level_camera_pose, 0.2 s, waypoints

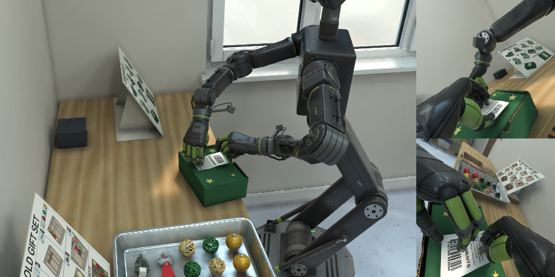R -4 896 1375, 4 100 -6, -29 -5 -96, 8, tips 14 35 125, 21 57 125, 4 59 126, -13 58 122, -28 60 110. L 79 868 1389, -55 77 32, 78 61 -14, 33, tips 15 -23 124, 23 -70 125, 6 -71 125, -10 -40 66, -21 -39 59. Base. Camera 1791, 1 51 86, 100 -2 0
R499724594504600494471495404008t500500500i500500500m500500500r500500500l500500500 L520717597445577532578561486033t500500500i500500500m500500500r500500500l500500500 B500500500

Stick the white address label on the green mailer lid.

R499727594506600495471497404011t501502499i500501500m499509504 L520717597446577533578561485033t500501499m500501499
